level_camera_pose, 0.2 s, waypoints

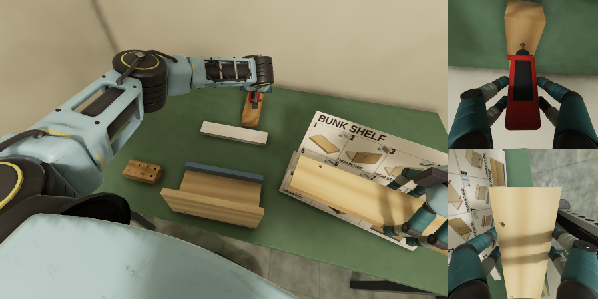R 330 371 108, -4 100 3, -44 1 -90, 72, tips 19 -42 130, 19 47 131, -19 46 131, -19 -42 131. L 117 492 613, 9 73 67, -99 0 13, 40, tips 19 27 132, 19 -29 132, -19 -30 132, -19 28 132. Base. Head 27 56. Camera 673, 0 83 55, 100 0 0
R582593277496600503456501410072t500500500i500500500m500500500r500500500 L529623403509573567401500513040t500500500i500500500m500500500r500500500 B500500500 E500500

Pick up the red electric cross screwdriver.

R582593277496600503456501410057t500541488i500437475m500437475r500558473 L529623403509573567401500513024t500499499i500506499m500499499r500494499
